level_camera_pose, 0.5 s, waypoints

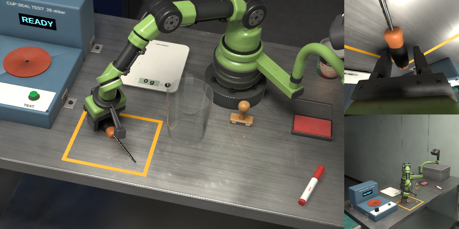R -129 1099 1060, -15 97 21, -81 0 -58, 49. Camera 1125, 4 71 70, 100 -5 0
R468775515485597521419500442049

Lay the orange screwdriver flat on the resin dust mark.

R468769514485597521419500442089
